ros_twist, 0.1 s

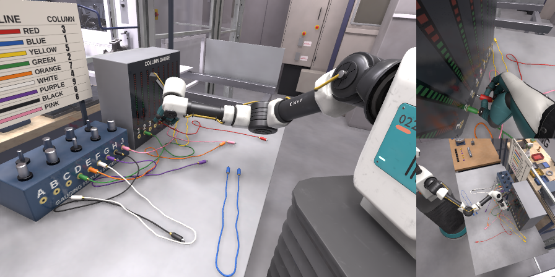R 445 -667 88, 56 -10 -82, -52 -82 -25, 2, tips 18 34 106, 19 57 108, 6 45 63, -10 43 56, -22 42 51. Base. Camera 419 221 515, -19 -86 -48, -98 17 8

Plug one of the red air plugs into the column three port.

twist: {linear: {x: -0.027, y: -0.007, z: -0.130}, angular: {x: 0.02, y: 0.01, z: -0.13}}
gripper: {position: 0.000}
thumb: {thumb_x: 0.000, thumb_y: 0.000, thumb_z: 0.000}
index: {index_x: 0.000, index_y: 0.000, index_z: 0.000}
middle: {middle_x: 0.000, middle_y: 0.000, middle_z: 0.000}
ring: {ring_x: 0.000, ring_y: 0.000, ring_z: 0.000}
little: {little_x: 0.000, little_y: 0.000, little_z: 0.000}
cmd_vel: {linear: {x: 0.000, y: 0.000}, angular: {z: 0.00}}
